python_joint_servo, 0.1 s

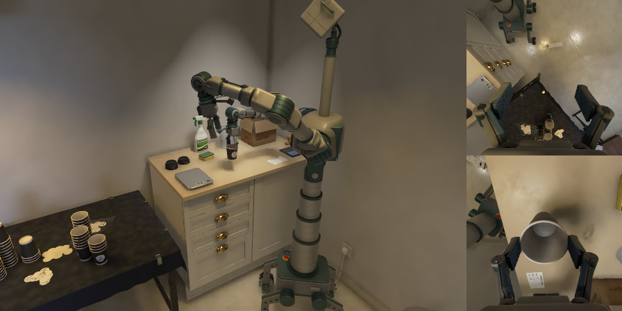R joints 74 52 -68 103 -98 100 7, 485 -271 164, 1 0 -100, 66 -76 0, 74. L joints -33 146 41 63 137 -115 15, 461 352 489, -24 0 -97, 0 100 0, 96. Torso joints 455. Base. Camera 224 1563 959, 12 -90 -42, -99 -14 0
right.servo_j([1.297, 0.907, -1.190, 1.799, -1.710, 1.752, 0.131])
right.gripper.move(0.074)
left.servo_j([-0.582, 2.555, 0.717, 1.105, 2.394, -2.011, 0.269])
left.gripper.move(0.096)
torso.move(0.455)
base.move(0.000, 0.000, 0.000)

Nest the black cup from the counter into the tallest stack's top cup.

right.servo_j([1.313, 0.904, -1.182, 1.795, -1.696, 1.773, 0.131])
right.gripper.move(0.073)
